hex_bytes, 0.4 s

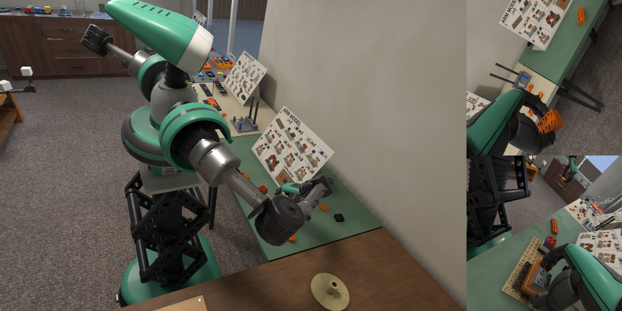R 297 796 742, -2 100 1, -58 -2 81, 51, tips 15 14 125, 23 80 126, 6 80 126, -10 40 66, -21 39 59. L -221 751 1299, -3 98 21, -100 -3 0, 26, tips 15 -25 124, 22 -66 125, 6 -65 126, -10 -43 56, -22 -42 51. Base. Camera 884, 7 60 79, 99 -11 0

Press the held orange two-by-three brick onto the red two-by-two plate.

7F780B7B080080080079F8008008007FF7F3800800800800800800800800800800800800800800800800E36800800800800800800800800800800800800800800800800800800
